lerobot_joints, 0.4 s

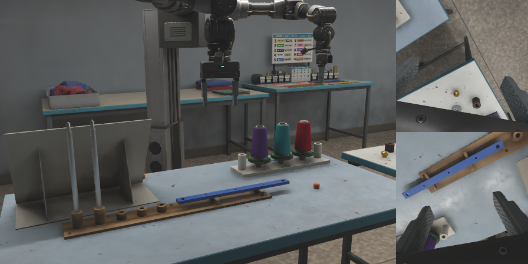R joints 96 86 -110 123 -78 -8 8, 318 -512 321, 0 0 -100, -88 -48 0, 80. L joints 90 30 -103 84 -77 2 144, 573 263 323, 0 0 -100, 0 100 0, 110. Torso joints 939. Camera 649 -1589 485, -34 91 -22, 94 35 -2
{"right_j1.pos": 95.5, "right_j2.pos": 85.9, "right_j3.pos": -109.9, "right_j4.pos": 123.3, "right_j5.pos": -77.6, "right_j6.pos": -7.6, "right_j7.pos": 7.7, "right_grip.pos": 73, "left_j1.pos": 90.1, "left_j2.pos": 30.4, "left_j3.pos": -102.7, "left_j4.pos": 84.0, "left_j5.pos": -77.4, "left_j6.pos": 1.5, "left_j7.pos": 143.7, "left_grip.pos": 100, "t1.pos": 939.3}

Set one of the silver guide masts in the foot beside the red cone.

{"right_j1.pos": 96.0, "right_j2.pos": 100.9, "right_j3.pos": -106.2, "right_j4.pos": 120.1, "right_j5.pos": -81.6, "right_j6.pos": -5.9, "right_j7.pos": -2.8, "right_grip.pos": 73, "left_j1.pos": 90.3, "left_j2.pos": 30.5, "left_j3.pos": -102.7, "left_j4.pos": 84.2, "left_j5.pos": -77.5, "left_j6.pos": 1.5, "left_j7.pos": 143.8, "left_grip.pos": 100, "t1.pos": 938.2}
